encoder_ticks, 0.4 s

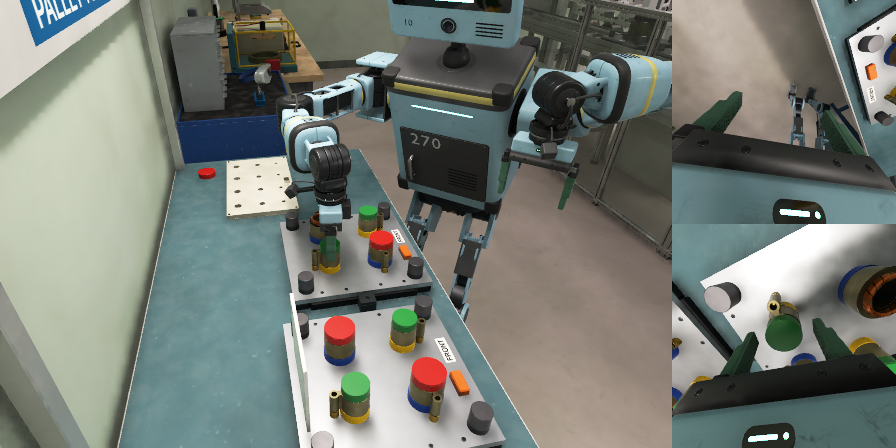R joints 112 15 -89 71 -91 91 -70, 577 -71 979, 0 0 -100, -81 -59 0, 77. L joints -6 123 46 123 121 -85 52, 373 294 1127, 0 0 -100, 0 -100 0, 110. Torso joints 445. Base. Camera 1273 402 1589, -70 -46 -55, -55 84 0
3322,2219,1041,2858,1015,3088,1256,77,1985,3447,2566,3447,3427,1083,2637,110,445,0,0,2048

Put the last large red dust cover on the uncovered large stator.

3332,2218,1046,2858,1021,3098,1256,77,1985,3447,2566,3447,3427,1083,2637,110,445,0,0,2048
